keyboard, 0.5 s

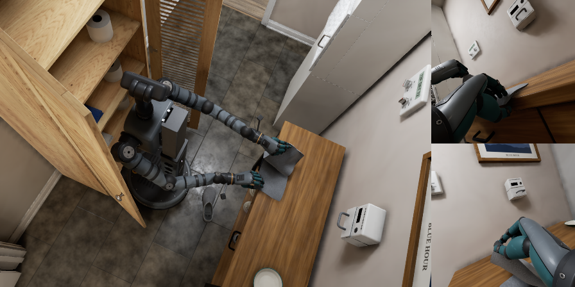R 558 1430 590, 96 29 2, 18 -54 -82, 0, tips 21 35 126, 18 52 126, 6 45 62, -10 43 56, -22 42 51. L 438 1590 422, 82 56 -15, -57 81 -11, 26, tips 15 -27 124, 21 -67 126, 4 -70 126, -13 -69 122, -27 -68 109. Camera 2402, 12 92 38, 99 -13 0

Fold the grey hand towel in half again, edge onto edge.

L> d4 r8 w1 x16 thumb 0 -6 0 index 0 6 0 middle 0 6 0 ring 0 9 0 little 0 6 0
